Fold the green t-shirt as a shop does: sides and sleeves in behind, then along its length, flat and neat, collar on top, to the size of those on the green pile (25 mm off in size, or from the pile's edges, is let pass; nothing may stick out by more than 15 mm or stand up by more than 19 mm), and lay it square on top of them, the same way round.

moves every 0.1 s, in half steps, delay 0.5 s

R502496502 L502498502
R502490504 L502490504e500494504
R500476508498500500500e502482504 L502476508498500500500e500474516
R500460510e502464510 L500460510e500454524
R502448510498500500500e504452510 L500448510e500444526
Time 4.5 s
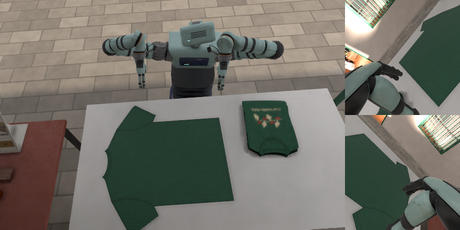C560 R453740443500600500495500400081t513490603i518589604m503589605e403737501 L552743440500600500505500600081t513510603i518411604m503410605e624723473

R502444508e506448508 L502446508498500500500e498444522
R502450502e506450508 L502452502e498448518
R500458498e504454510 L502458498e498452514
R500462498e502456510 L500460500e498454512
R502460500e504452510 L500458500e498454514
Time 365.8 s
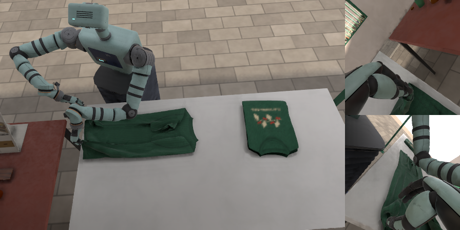C560 R348790436511599498598489481040t513513604i518565605m504565606e273737492 L358798382501600505519495598000t511459604i518462604m503462606e428783421

hold
hold
hold
R504496502
hold
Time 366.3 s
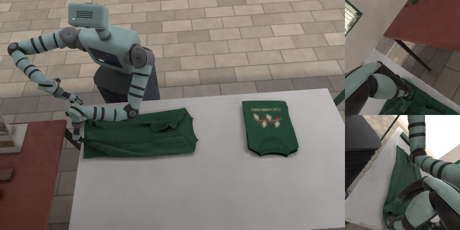C560 R347789439509600498596491473040t513513604i518565605m504565606e272733496 L358803387501600508520492598000t511459604i518462604m503462606e430784421

R504498502
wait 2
L502502512502500500500
L500508520504500498500
L500512524504500498500e500504504
L500514524504500500500e506500500
L502514522504500500500e506500498
L502514520504500500500e504500498
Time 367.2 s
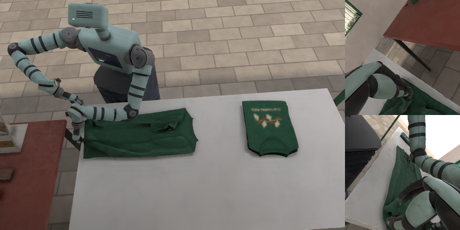C560 R347789439509600498596491473040t513513604i518565605m504565606e272733495 L358803387501600508520492598000t511459604i518462604m503462606e430784421

L502516520506500498500e502502500
L500516518
L500516518504500500500
L502516518
L502518516504500500500
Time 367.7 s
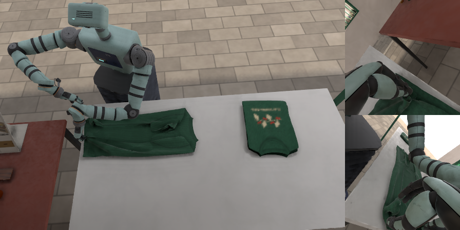C560 R347789439509600498596491473040t513513604i518565605m504565606e272733495 L357807392503599512520488597000t511459604i518462604m503462606e431786423

L500518514
L500510510
hold
L502498502
hold
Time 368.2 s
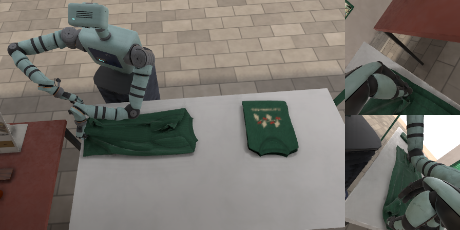C560 R347789439509600498596491473040t513513604i518565605m504565606e272733495 L357812397503599515520484597000t511459604i518462604m503462606e431788424

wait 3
L500498500
L496498500
L492500500
L492500500
L494500500
L494498500e496486488
